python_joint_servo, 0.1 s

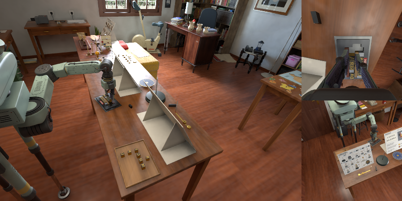R joints -88 100 79 108 -103 -97 54, 616 247 67, 0 0 -100, -97 -24 0, 17. Torso joints 551. Base. Camera 457 -680 746, 37 71 -60, 90 -42 6
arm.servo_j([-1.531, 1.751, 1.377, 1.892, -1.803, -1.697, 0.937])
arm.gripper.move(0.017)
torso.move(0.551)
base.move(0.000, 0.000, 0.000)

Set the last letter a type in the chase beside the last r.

arm.servo_j([-1.537, 1.753, 1.391, 1.906, -1.794, -1.680, 0.923])
arm.gripper.move(0.013)
torso.move(0.554)
